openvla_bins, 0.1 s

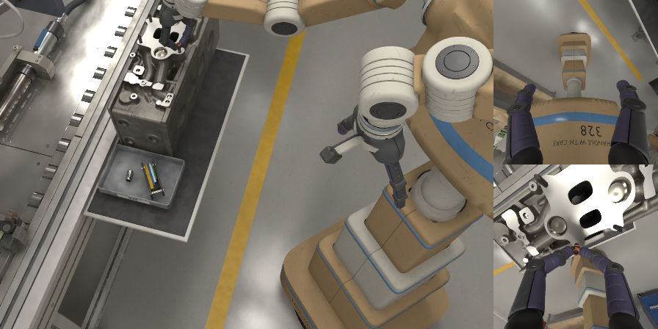R -172 -305 1279, -7 46 89, 70 -61 37, 7, tips 0 -12 145, 0 12 146. L 194 -1 797, 14 38 92, -50 -77 39, 126, tips 0 75 146, 0 -74 147. Camera 2117, 2 -47 -88

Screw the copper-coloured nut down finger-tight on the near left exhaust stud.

128 128 127 124 147 167 0 128 128 128 128 128 128 128 128 128 128 128 128 255 128 128 128 128 128 128
